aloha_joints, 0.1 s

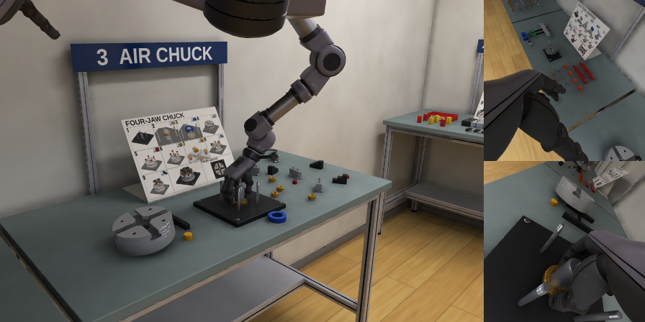R joints -46 8 96 56 -25 -70, 90 -241 881, 0 2 -100, 85 52 1, 45, tips 15 14 125, 23 74 126, 5 72 126, -12 43 56, -28 40 51. L joints 8 66 132 69 -86 86, 447 346 1383, -5 -59 -81, -78 -48 40, 96, tips 15 12 123, 26 -105 124, 5 -106 125, -16 -106 122, -40 -102 103. Torso joints 768. Base. Camera 107 1029 1410, -2 -95 -30, -100 2 1
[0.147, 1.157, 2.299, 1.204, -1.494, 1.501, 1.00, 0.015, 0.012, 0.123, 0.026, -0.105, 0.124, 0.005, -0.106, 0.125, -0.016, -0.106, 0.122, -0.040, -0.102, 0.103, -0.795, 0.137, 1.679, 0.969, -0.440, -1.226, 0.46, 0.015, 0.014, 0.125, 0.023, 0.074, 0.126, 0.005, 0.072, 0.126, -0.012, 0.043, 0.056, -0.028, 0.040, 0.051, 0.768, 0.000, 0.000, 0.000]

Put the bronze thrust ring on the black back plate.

[0.147, 1.158, 2.299, 1.204, -1.493, 1.501, 1.00, 0.015, 0.012, 0.123, 0.026, -0.105, 0.124, 0.005, -0.106, 0.125, -0.016, -0.106, 0.122, -0.040, -0.102, 0.103, -0.795, 0.138, 1.678, 0.974, -0.439, -1.230, 0.50, 0.014, 0.012, 0.124, 0.023, 0.077, 0.126, 0.005, 0.075, 0.126, -0.012, 0.043, 0.056, -0.027, 0.040, 0.051, 0.768, 0.000, 0.000, 0.000]
